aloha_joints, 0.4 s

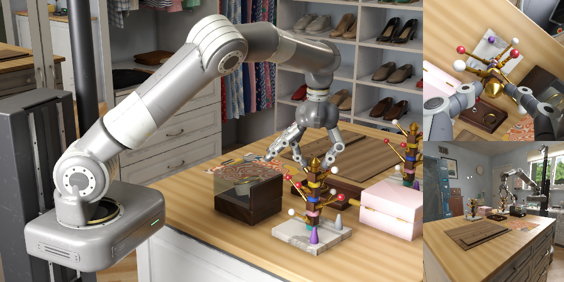R joints -26 44 50 80 -58 85 -142, 397 527 230, 0 1 -100, -96 -28 0, 35, tips 0 -30 176, 30 125 157, 0 28 178, -30 124 157. Torso joints 851. Base. Camera 870 -889 823, -46 82 -34, 88 48 -2
[-0.454, 0.762, 0.878, 1.403, -1.019, 1.480, -2.472, 0.23, 0.000, -0.030, 0.176, 0.030, 0.125, 0.157, 0.000, 0.028, 0.178, -0.030, 0.124, 0.157, 0.851, 0.000, 0.000, 0.000]

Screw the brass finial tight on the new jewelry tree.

[-0.455, 0.765, 0.878, 1.398, -1.019, 1.482, -2.477, 0.16, 0.000, -0.025, 0.176, 0.030, 0.124, 0.158, 0.000, 0.022, 0.178, -0.030, 0.124, 0.157, 0.851, 0.000, 0.000, 0.000]
